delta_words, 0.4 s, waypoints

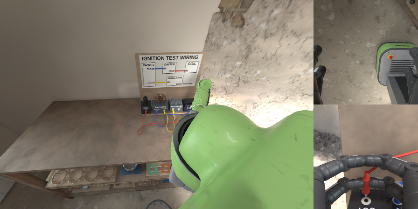R 307 639 590, 0 100 -9, -99 -1 -11, 0, tips 18 -6 129, 18 4 129, -18 11 129, -18 -11 129. L -540 695 -91, 0 100 0, 67 0 74, 126, tips 18 74 147, 18 -74 147, -18 -74 147, -18 74 147. Base. Head -48 42. Camera 673, 0 67 74, 100 0 0

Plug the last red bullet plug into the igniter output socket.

R left 2 up 1 away 11 open 1t500514490i500480484m500480486r500521487 L right 0 tipaway 0 B500500500 E501500
